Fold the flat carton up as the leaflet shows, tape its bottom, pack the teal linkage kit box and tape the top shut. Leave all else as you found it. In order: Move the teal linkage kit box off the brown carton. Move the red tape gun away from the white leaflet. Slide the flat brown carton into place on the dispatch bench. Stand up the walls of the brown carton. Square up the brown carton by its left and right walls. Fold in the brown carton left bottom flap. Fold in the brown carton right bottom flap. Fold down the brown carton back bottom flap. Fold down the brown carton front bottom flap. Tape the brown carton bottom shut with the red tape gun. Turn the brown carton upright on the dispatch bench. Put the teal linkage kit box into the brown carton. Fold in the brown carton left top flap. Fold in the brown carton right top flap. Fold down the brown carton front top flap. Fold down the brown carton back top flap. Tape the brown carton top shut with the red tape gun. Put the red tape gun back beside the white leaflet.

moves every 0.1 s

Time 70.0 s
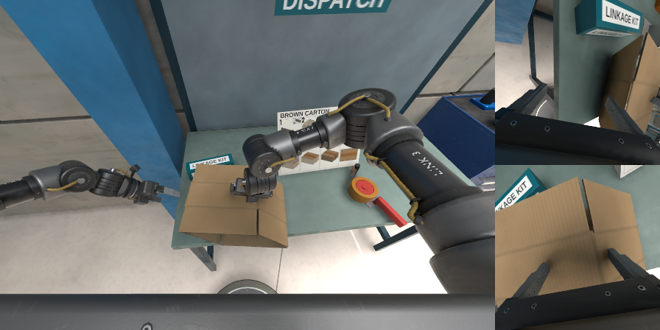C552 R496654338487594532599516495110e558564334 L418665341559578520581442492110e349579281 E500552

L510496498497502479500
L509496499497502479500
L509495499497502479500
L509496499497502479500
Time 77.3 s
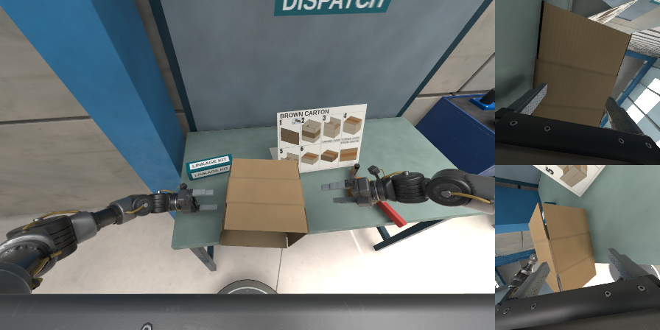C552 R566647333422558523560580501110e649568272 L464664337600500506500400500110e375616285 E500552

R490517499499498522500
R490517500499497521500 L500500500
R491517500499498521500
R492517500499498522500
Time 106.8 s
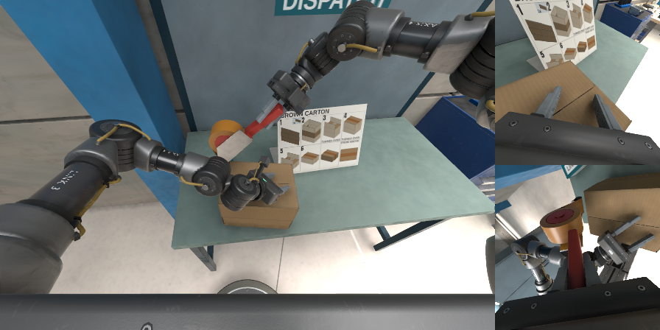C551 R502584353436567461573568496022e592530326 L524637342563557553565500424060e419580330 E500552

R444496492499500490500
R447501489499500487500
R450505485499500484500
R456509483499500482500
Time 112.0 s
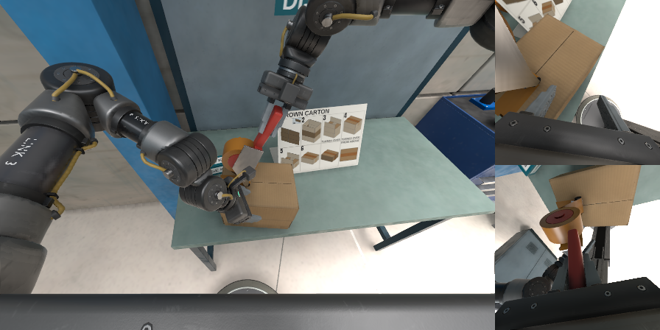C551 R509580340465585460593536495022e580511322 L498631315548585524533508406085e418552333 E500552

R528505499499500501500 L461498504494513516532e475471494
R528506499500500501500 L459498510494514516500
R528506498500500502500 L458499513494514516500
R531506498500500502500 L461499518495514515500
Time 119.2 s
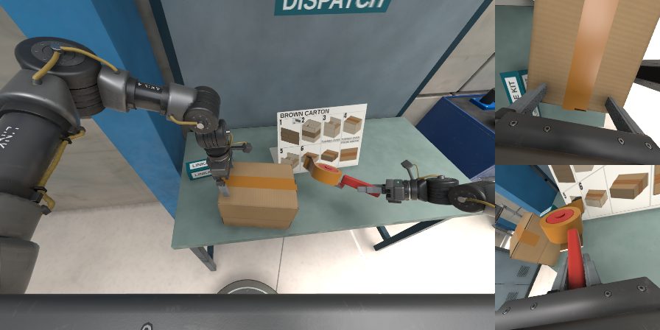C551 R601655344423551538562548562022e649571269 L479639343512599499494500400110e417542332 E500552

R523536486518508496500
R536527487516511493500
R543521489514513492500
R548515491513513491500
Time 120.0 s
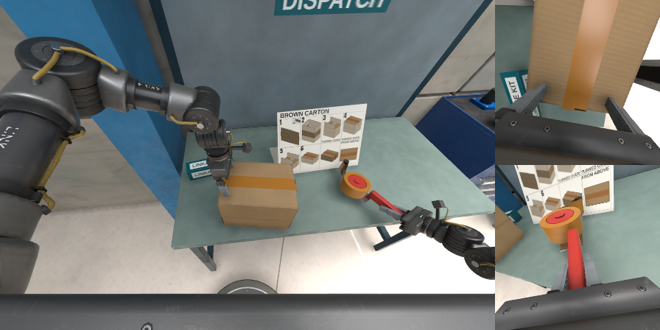C551 R634672335453546576587509548022e649584257 L479638344512599499494500400110e417542332 E500552

R530525495508509494500
R516526497505505497500
R505520500503502498540
R499511501501501500540
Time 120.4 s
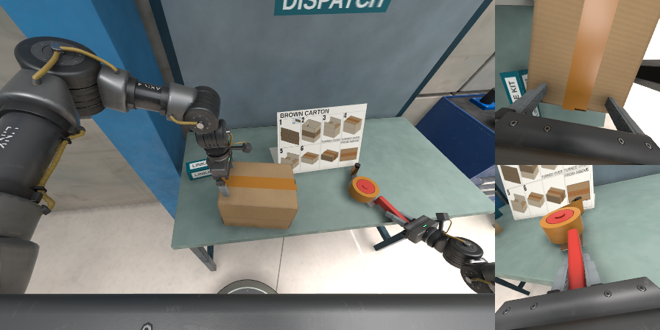C551 R642681333463543582591500541022e644596257 L479638343512599499494500400110e417542332 E500552

R498504501501500500540
R499501500500500500540
R499501500500500500528
hold
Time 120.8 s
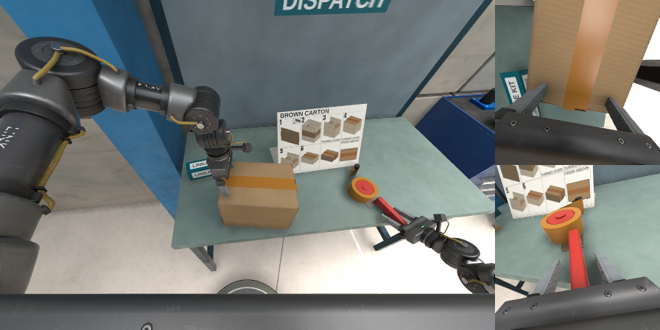C551 R642682334463543583591500541070e643597257 L479638344512599499494500400110e417542333 E500552

hold
hold
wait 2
R502489497 L497495500
R503477492500500501540 L493486500499499498500
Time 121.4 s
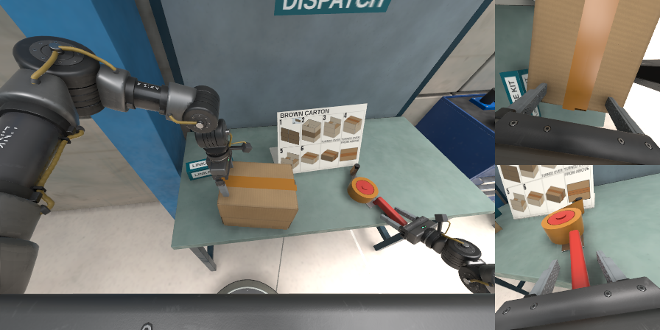C552 R642680333463543583591500541070e644596256 L478637343512599499494500400110e417542332 E500552

R503464488499499502500 L491483500497497493500
R496461485497498504500 L490488498494495487500
R488464489495497506500 L490493498492493484500
R478472494492497509500 L490496499491492482500
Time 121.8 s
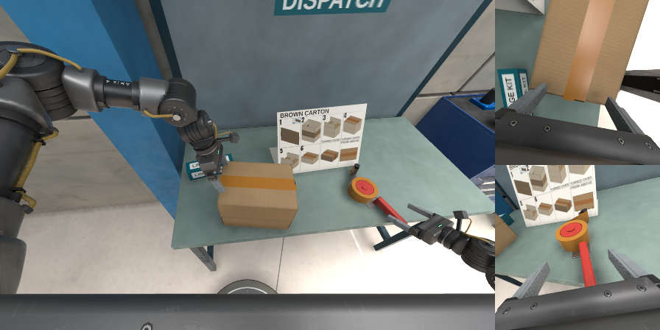C551 R640667328459544580590507543110e651580252 L475633343528596493500492400110e404542330 E500552

R471483500490496512500 L491498500491492482500
R468489503489495513500 L492498501492492482500
R465493505489494514500 L492498500492493482500
R464493505489494514500 L492497499491493482500
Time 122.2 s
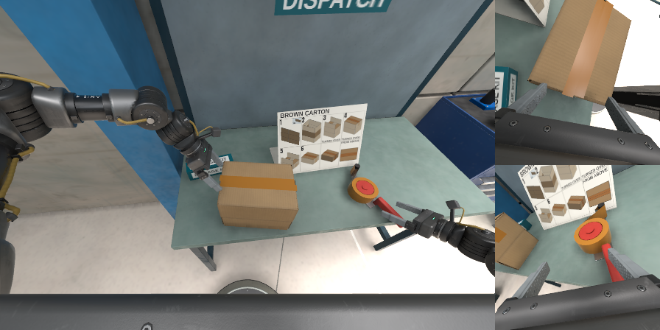C552 R628662329446547570584529545110e653572251 L472632343551585486507480402110e387551323 E500552

R464492505488495514500 L491496499491493482500
R464492505488495514500 L491496501491492482500
R465492505488495514500 L491496501491492482500
R464493504488494514500 L491496501491492482500
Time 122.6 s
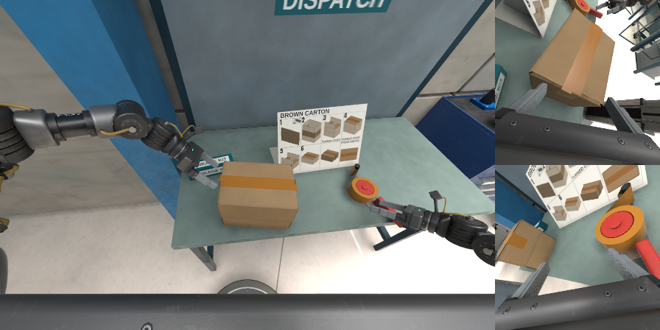C552 R614659331433546559574551544110e653572253 L469630343571568483511466407110e375560315 E500552

R465492505489495514500 L491496500491492482500
R465492504489495514500 L491498500490492483500
R466491504489495513500 L493501500488492486500
R465491505488495514500e495505518 L494504500486492488500
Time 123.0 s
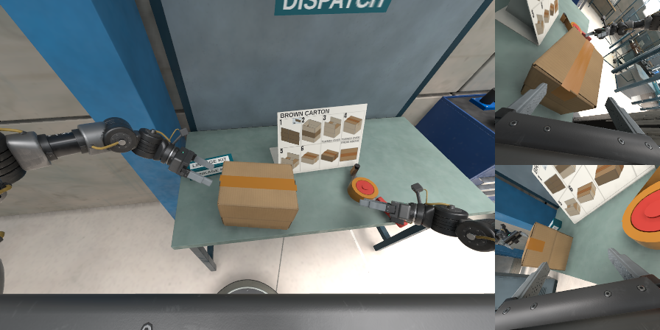C551 R600656333422540548560570539110e652574258 L465630343585550483512451414110e368569308 E500552

R466491505488495514500e494507519 L497507500484491491500
R465492505489495514500 L498510500482491493500
R466491505489495513500 L498511500481492494500
R465491505489495514500 L498511499481492494500
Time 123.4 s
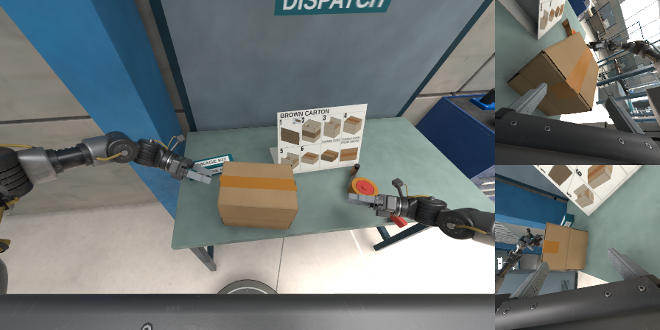C552 R588653334413533538545584531110e649577264 L464633343591539483515433427110e366577304 E500552

R466490505489495514500 L498510499482492494500
R465491504488495514500 L498511500481492495500
R466490505488495514500 L498511501481492495500
R466490505489495514500 L498511500481492494500
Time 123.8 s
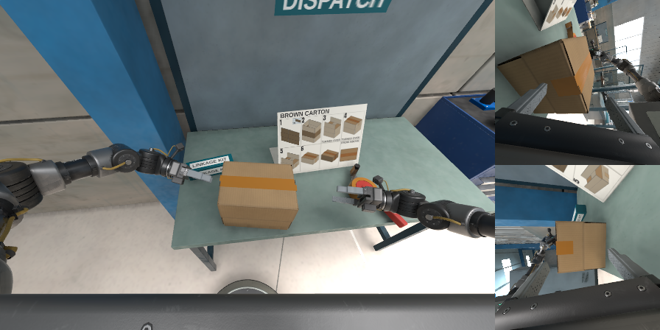C552 R574649337405519526524595518110e646583270 L464638343595526485516414452110e367585302 E500552

R467490505489495513500 L498511500482492494500
R467491505489495513500 L498510500482492494500
R469491505487496513500 L498510501482492494500
R472493504487497512500 L497511501482492494500
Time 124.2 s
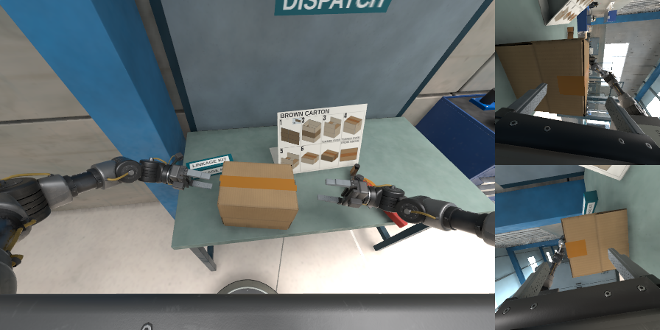C552 R561645339402506518506600503110e641590276 L463642343598515490512404476110e368594297 E500552

R479496503485498508500 L497511501482492495500
R484500502483498506500 L498511501481491495500
R490502502482499503500 L498511501481491494500
R492504501482500502500 L498512501481492494500
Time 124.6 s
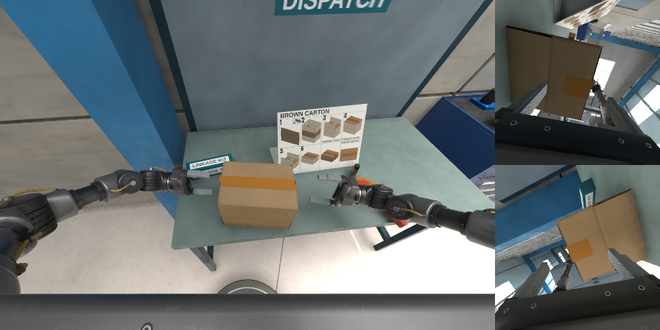C552 R555646339401502516499598481110e637595278 L462646344600506498506400502110e368602292 E500552

R494504501482500501500 L498510501481493495500
R494505500481500501500 L499509501481494497500
R495504500481500501500 L500507501480496499500
R495505500482500501500 L502505501480498500500
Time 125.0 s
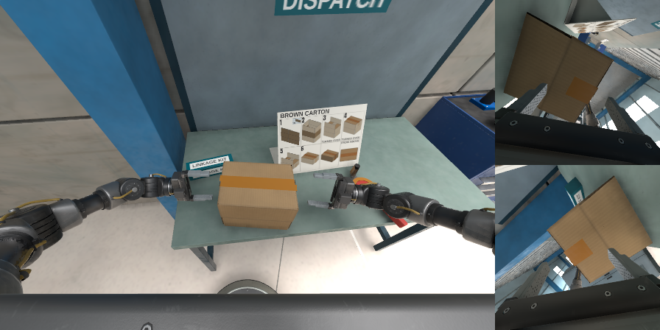C552 R553647340401504515498591460110e637596278 L461649344600503504502403525110e370607288 E500552

R494505500482500501500 L503504500479499501500
R494505501482500501500 L503504500479500501500
R495504500482500501500 L503503499479500501500
R495504500482500501500 L503503500479500501500
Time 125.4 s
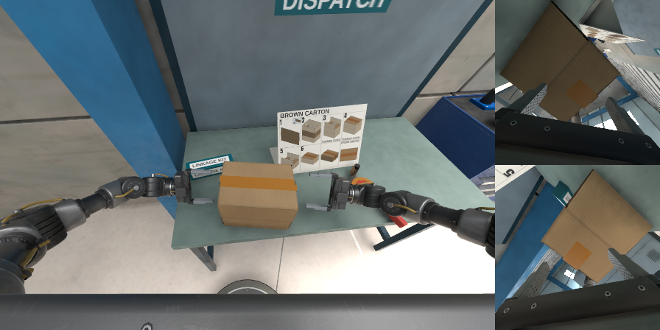C552 R551649340401507513497577436110e635597279 L463651344600505503503416554110e371609288 E500552

R495504500481500501500 L503503499479500501500
R494505500481500501500 L503503500480500501500
R494505500482500501500 L503503500480500502500
R494505500482500501500 L503504500479500502500
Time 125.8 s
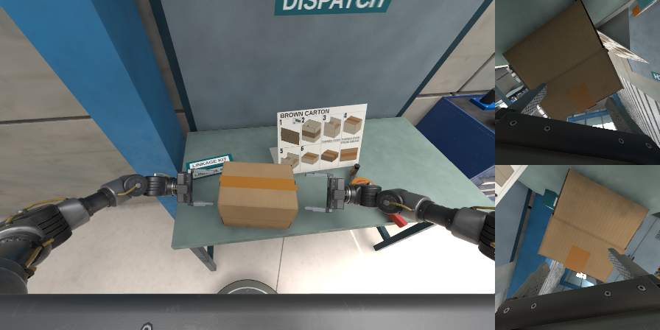C552 R549651340401508511496559419110e634598280 L464652344600508502504434575110e372610289 E500552

R495504500482500501500 L502503500479500501500e503499505
R495504500482500501500 L502503500479500501500
R495505500481500501500 L503503499479500501500
R494505500481500501500e496501506 L503503499479500501500
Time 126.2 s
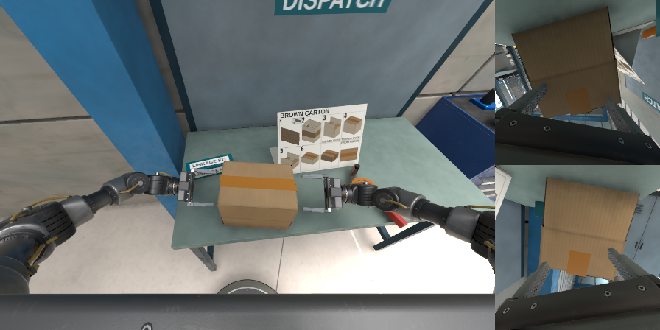C552 R547653340401510509495536407110e632600281 L465653344600509499505458591110e374610290 E500552

R494504500482500501500 L503503499479500501500
R495504501482500501500 L503503500480501501500
R495504500482500501500 L503503500480501502500
R495504500483500501500 L503503500480500502500
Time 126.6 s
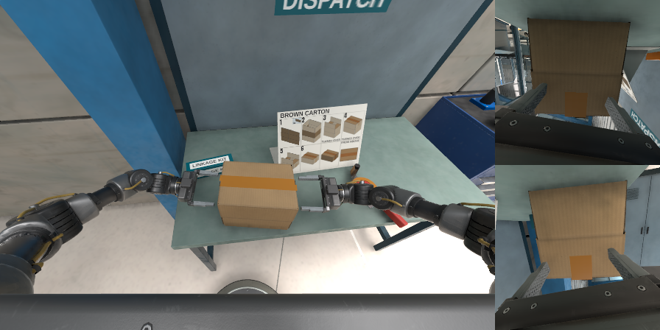C552 R545654340401510507494513401110e631601283 L466654344599510496506485599110e377611292 E500552

R496503500486500501500 L502502500483500501500
R497502500489500500500 L502502499487500501500
R498501500494500500500 L501500500493500500500
hold
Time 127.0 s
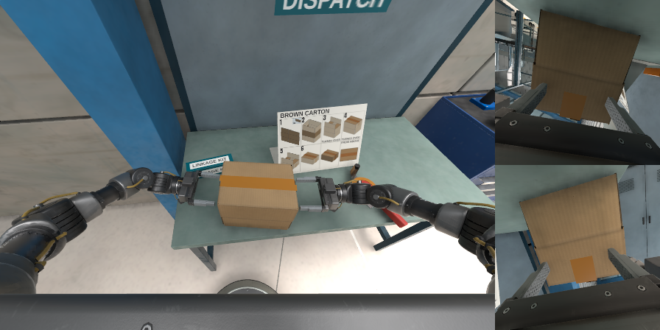C552 R543655340401510506494500400110e629602284 L467655344599510494506500600110e378611293 E500552

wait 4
R500500499
hold
hold
hold
R493499498500501500500 L508500499500501500500
R486499496 L516501498500502500500
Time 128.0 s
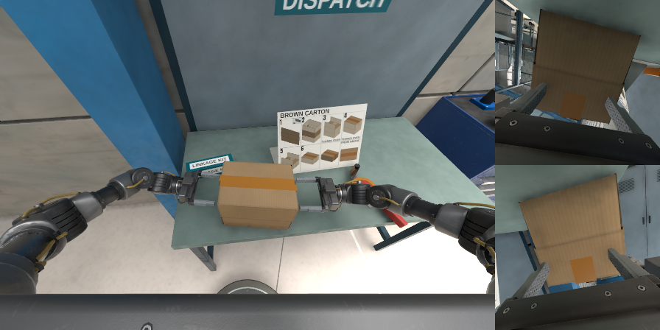C552 R543655340401510506494500400110e629602284 L467655344599510494506500600110e379611293 E500552

R483500496500501500500 L518500498
R487499499 L513500499501501501500
R492495498504500500500 L507495497505500500500
R494489497510501499500 L505489493509501499500
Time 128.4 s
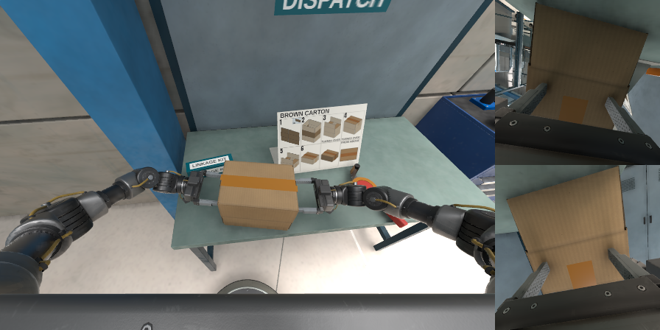C552 R538655338401510506494501400110e629603283 L471655344599511494506498600110e380612294 E500552

R495484496516501499500 L504484490515502498500
R495480494519502499500 L504481489519502498500
R495481494521501500500 L505482488521502498500
R495482493522501500500 L505483488521502498500
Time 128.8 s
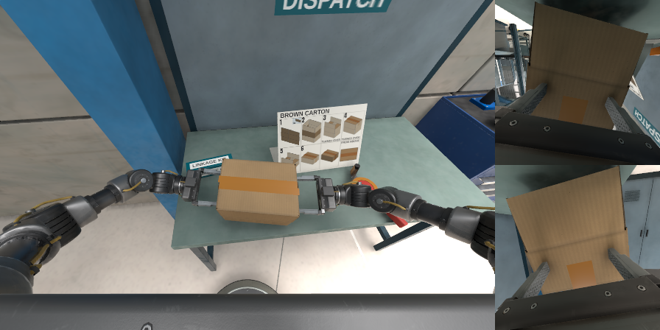C552 R538649336401510508495524403110e633600281 L471649342599510497505476597110e375612290 E500552

R495487494522501500500 L504488489522502498500
R495490494522502499500 L504492489522503498500
R495494494522502499500 L504496489521503498500
R495496494522501500500 L504498489521503498500
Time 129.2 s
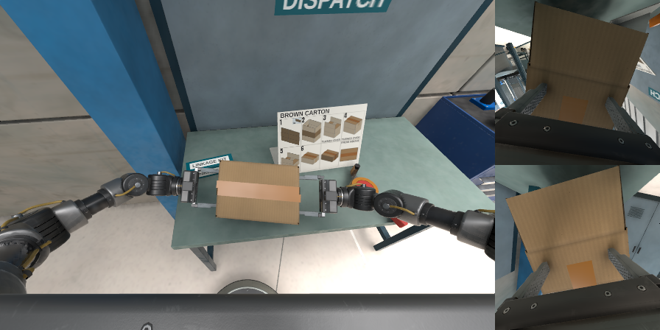C552 R538645333401509511495551414110e636598278 L471645339600508499505449586110e371611286 E500552

R495499495522501500500 L504501490521502498500
R495501495522501500500 L504503490522502499500
R495503495522501500500 L504505491522502499500
R494503496522501500500 L504506491522502499500
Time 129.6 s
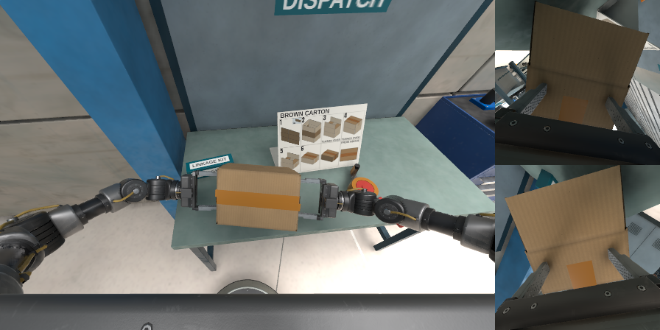C552 R538646330401507513497573432110e636598276 L471645336600505501504427568110e370611284 E500552

R494503496522501500500 L504506492522503499500
R494503497521501500500e497504501 L504507493521502499500
R495504497521500500500 L504507494521502500500
R495503498522500500500 L504507494521502500500
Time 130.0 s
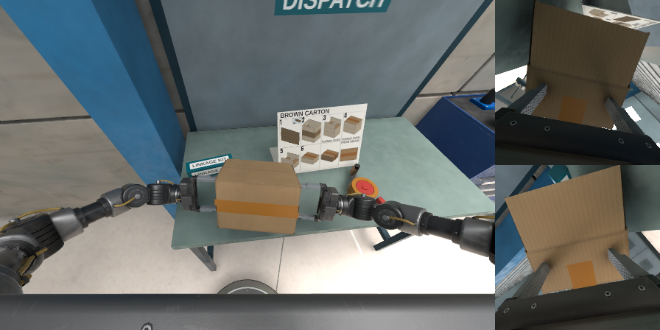C552 R538648329401505514498589455110e636599276 L471648334600502501502411545110e370611283 E500552

R494503498522500500500 L504507495522502500500
R494503498522500500500 L504507496522502500500
R494503498522500500500 L504507496522502500500
R494503499522500501500 L504507497522501500500
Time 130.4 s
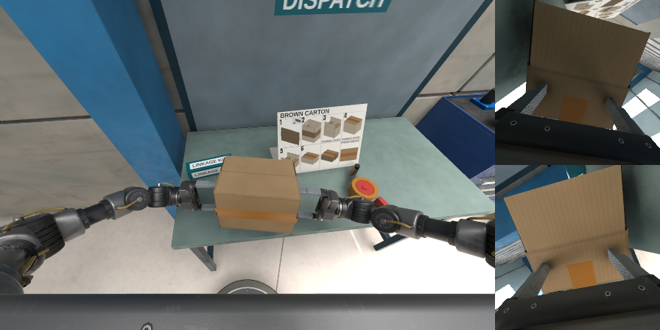C552 R537650328401503514501598482110e635600277 L471650333600500500500402518110e370612284 E500552

R495503500521499500500 L504507497522502500500
R495503501522499500500 L504507499522502500500
R494503501521498500500 L504507500521503501500
R494504501522497500500 L505507500521503501500
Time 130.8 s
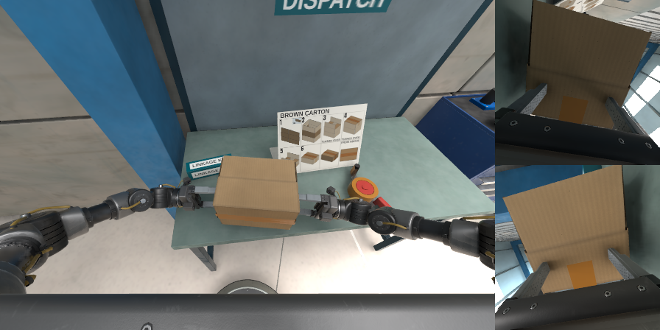C552 R537653328401501513503599510110e633602278 L470652333600498497497401490110e372611286 E500552

R494503502522496500500 L505506501522503501500
R494503502522496499500 L505507501521503501500
R494502502521496499500 L504507503521503501500
R495502503521497499500 L504507503521503502500
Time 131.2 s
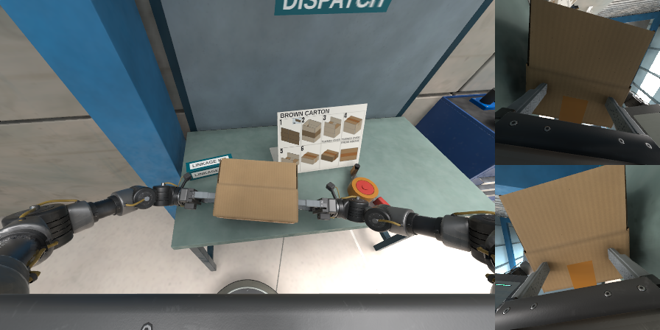C552 R537655329400502509505593537110e631602281 L471654334600498492495407462110e374610291 E500552

R495502504522497499500 L504506504522503502500
R495502504522496498500 L504505504522502502500
R495501504522496498500 L504505505522502502500
R495501504521496497500 L504504505521502502500
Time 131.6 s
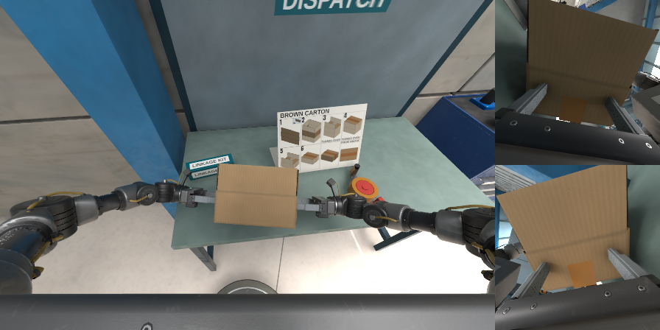C552 R537656330400503507507580559110e629601285 L470656335599500489493420440110e376608295 E500552

R495501504521496497500 L505504506521502503500
R496502505521496497500 L505505506521501503500
R496504505521496497500 L505507507522501503500
R495506506522497496500 L504509508522501502500
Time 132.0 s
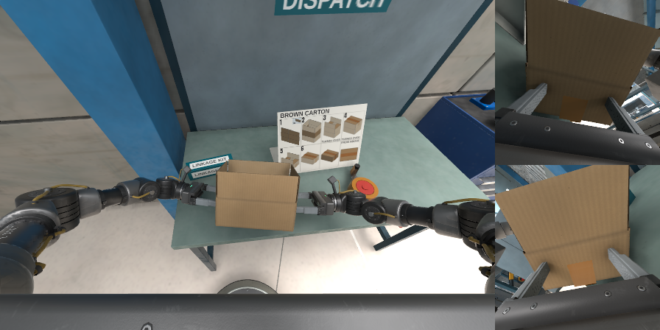C552 R537658333400508505508558581110e628599288 L471658337599506486492442419110e378605299 E500552

R495507506521497496500 L504510509522500502500
R495509506521497496500e490498514 L505511508522500502500
R495512506521497496500 L505514508522499502500
R495516506522497496500 L505517509522499502500
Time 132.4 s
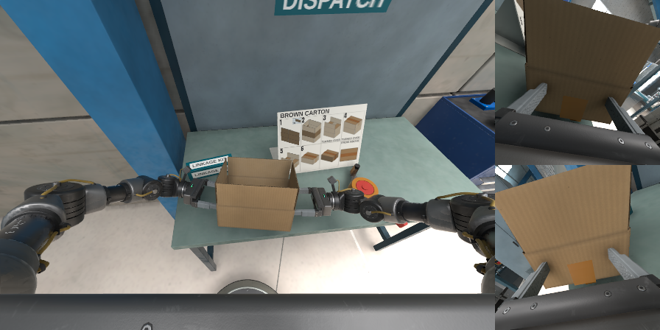C552 R538662336401513506510533594110e626599292 L470662341598511486490468406110e381604302 E500552

R495518506521498497500 L505520508521499501500
R495519506521498498500 L505520508520498500500
R496517505517498499500 L506518507517498499500
R495513503513498500500 L505515505513498499500
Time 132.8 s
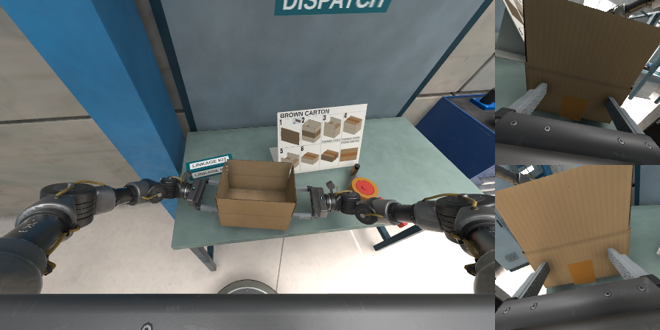C552 R538669339401514509510506599110e621603294 L471669343598513489490493401110e386607303 E500552

R495508501507498500500 L505509503507498500500
hold
R495503499 L505503502501498501500
hold
hold
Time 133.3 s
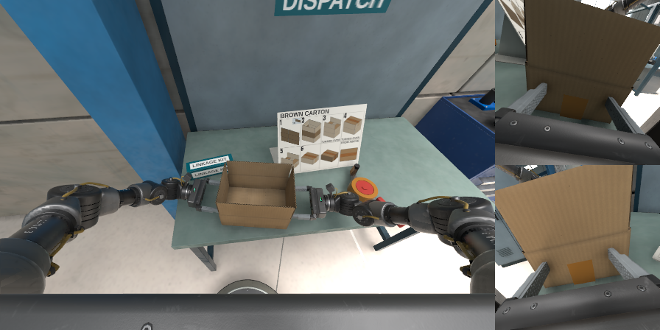C551 R538671340401513510510499600110e620605294 L471671344599513490490499401110e388609304 E500552

R505501498 L498502502
R514496497 L491499503
R519478498 L486492503
R518458499 L484482502
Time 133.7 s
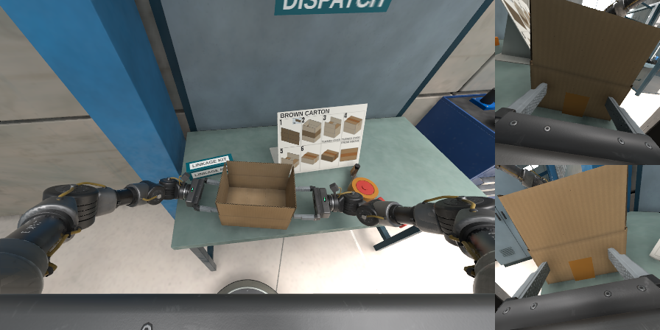C552 R542668338401514509509500600110e623602292 L468670344599514491491500400110e385607302 E500552

R515446498499501499500 L487473500
R513445498496502498500 L488466501
R512452500491505496500 L490462503500500501500
R511464501487508495500 L490462506500499503500
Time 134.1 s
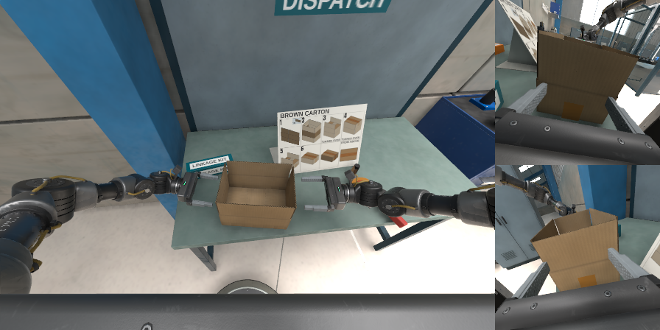C551 R547648338402517511512505599110e635585290 L464658345599515492492500400110e376599302 E500552

R509478501485510494500 L491469510499498506500
R506487500484510493500 L493479513499497509500
R505491501484510493500 L494489517499497511500
R505493502484511493500 L495496520499496513500
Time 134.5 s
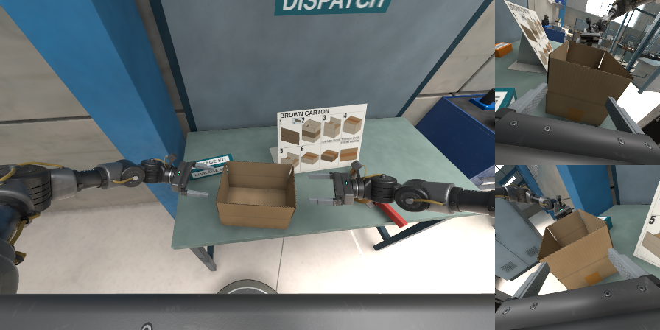C551 R550641339406529520527524593110e642575285 L461649350597525495495498400110e370588304 E500552

R506494502484511493500 L496503521498496514500
R505493501484511492500 L498506522499496514500
R505493500484510492500 L498508521499496514500
R505492500484510493500 L497509521499496514500
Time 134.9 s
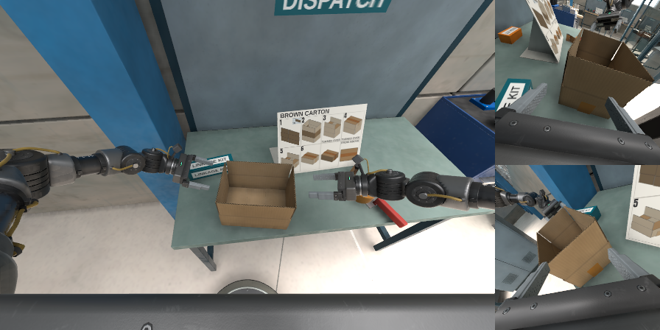C552 R552639339413543525543539581110e645569281 L459651358591542500501496400110e373581309 E500552

R506493500484511493500 L497508521499495514500
R506493500484511493500e502482501 L497509520499496514500
R506493500484511492500e501484502 L497508521499495514500
R505493500484510492500e500484504 L497508521499496514500
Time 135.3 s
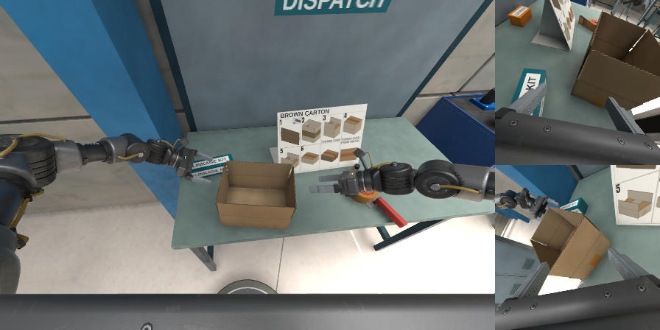C552 R554636339422556527558550564110e646563281 L458654366581558504508495400110e377576314 E500552

R506493499484510492500 L496508520498495514500
R506492499484511493500 L496508520498496514500
R506492498483511493500 L496508520499496515500
R505493498483511493500 L497508521499496515500
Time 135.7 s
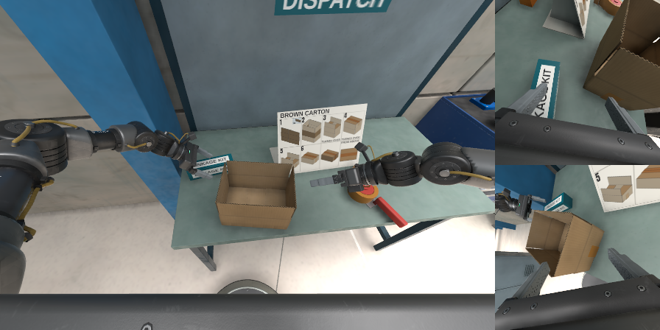C552 R557633338432569524571556543110e645558282 L457657374569572507514495401110e384571320 E500552

R505492499484510492500 L497508520499495514500
R505492499484510492500 L496508520499495514500
R506492499484510492500 L495508520499496514500
R506492498484511493500 L496507520499496514500
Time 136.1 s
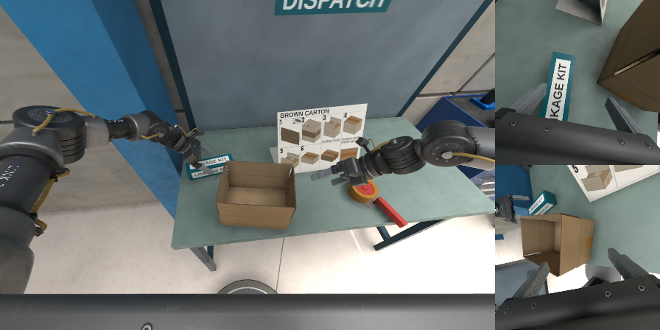C552 R559631338441579518580555523110e643553287 L455660381556582509520497402110e394568325 E500552

R506492498484511493500 L497506518499496513500
R506492497484510493500 L497505515499496512500
R504493498486508494500 L497504514499497510500
R502495498490506495500 L497504512499497508500
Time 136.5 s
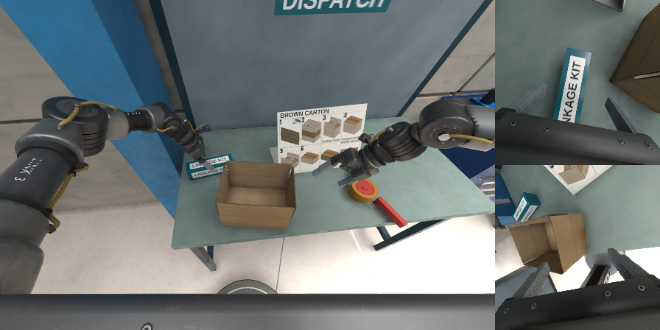C552 R561627337451587507587549498110e639548293 L454662389540591510526499403110e406567330 E500552

R501498499494504497500
hold
hold
hold
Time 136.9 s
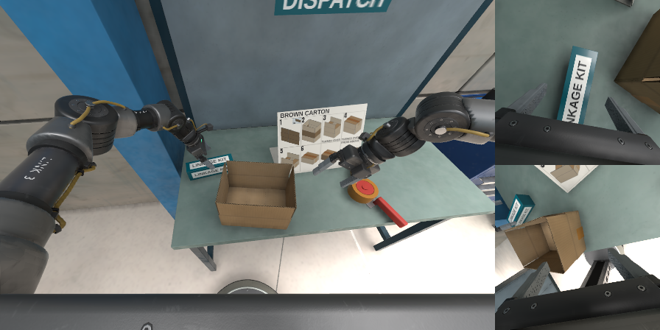C552 R561627337453588504588547492110e638546294 L453663390536593510528499404110e409567330 E500552

L500500500
L499506501
L498515501501501501500
L498523500
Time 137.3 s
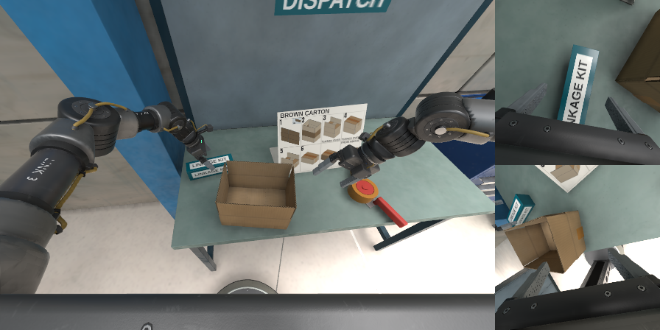C552 R561627337453588504588547492110e638546294 L453665390536593510527500404110e410568330 E500552

L500526500
L500527500
L500527500
L500526500
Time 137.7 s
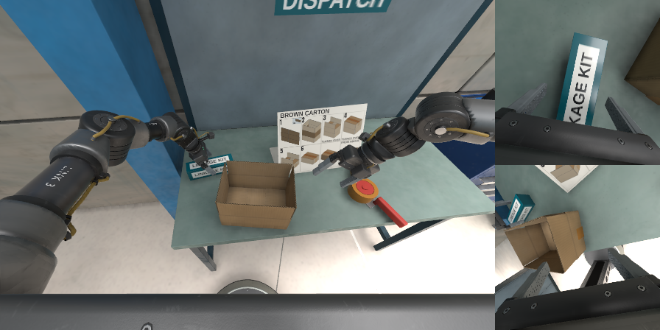C552 R561627337453588504588547492110e638546294 L453676391536593510527500404110e415577330 E500552

L500525500
L500519500
hold
L500502500
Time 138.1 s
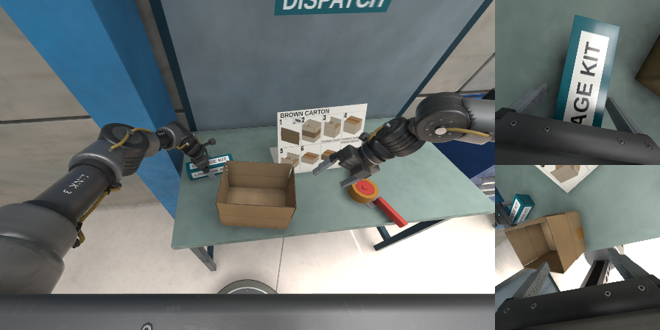C552 R561627337453588504588547492110e638546294 L453683390536593510527500404110e420583328 E500552

hold
L499500500500500500460
L500500500500500500460
L500500500500500500460
L500500500500500500460
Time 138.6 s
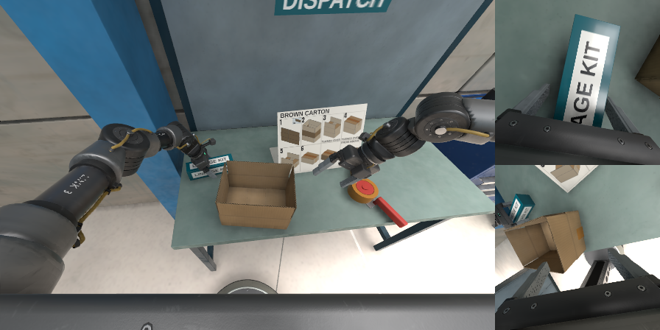C552 R561627337453588504588547492110e638546294 L453683390536593510527500404093e420583328 E500552

L499500500500500500460
L500500499500500500460
L500500499500500500460
L500500500500500500490
